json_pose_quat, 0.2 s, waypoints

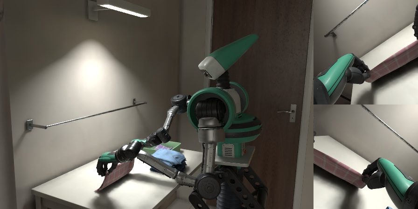R 460 119 915, 37 7 -92, 93 -5 37, 0, tips 15 44 123, 22 54 125, 5 53 124, -12 48 119, -27 51 109. L 467 325 914, 35 -10 -93, -93 5 -35, 0, tips 17 -42 124, 21 -54 126, 3 -48 125, -12 -47 120, -27 -52 109. Base. Camera -242 1321 1414, 42 -90 -15, -91 -42 1
{"right": {"position": [0.460, 0.119, 0.915], "rotation": [0.105, 0.706, 0.681, 0.163], "gripper": 0.000, "thumb": [0.015, 0.044, 0.123], "index": [0.022, 0.054, 0.125], "middle": [0.005, 0.053, 0.124], "ring": [-0.012, 0.048, 0.119], "little": [-0.027, 0.051, 0.109]}, "left": {"position": [0.467, 0.325, 0.914], "rotation": [0.095, -0.669, 0.720, -0.158], "gripper": 0.000, "thumb": [0.017, -0.042, 0.124], "index": [0.021, -0.054, 0.126], "middle": [0.003, -0.048, 0.125], "ring": [-0.012, -0.047, 0.120], "little": [-0.027, -0.052, 0.109]}, "base": [0.000, 0.000, 0.000]}

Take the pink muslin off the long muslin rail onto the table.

{"right": {"position": [0.438, 0.119, 0.898], "rotation": [0.115, 0.704, 0.680, 0.172], "thumb": [0.021, 0.076, 0.104], "index": [0.019, 0.034, 0.116], "middle": [0.005, 0.044, 0.120], "ring": [-0.012, 0.047, 0.119]}, "left": {"position": [0.447, 0.326, 0.896], "rotation": [0.103, -0.667, 0.719, -0.166], "thumb": [0.018, -0.070, 0.110], "index": [0.019, -0.035, 0.118], "middle": [0.005, -0.040, 0.121], "ring": [-0.012, -0.046, 0.120], "little": [-0.027, -0.051, 0.109]}}
